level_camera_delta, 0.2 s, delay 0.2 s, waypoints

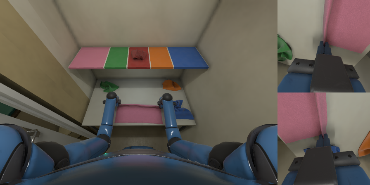R 214 812 418, 0 98 20, 0 -20 98, 5. L -207 815 435, 0 98 20, 0 20 -98, 5. Base. Head 0 54. Camera 1697, 0 81 58, 100 0 0

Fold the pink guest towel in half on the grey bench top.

R500490486511500500501 L500490485511500500501 B500500500
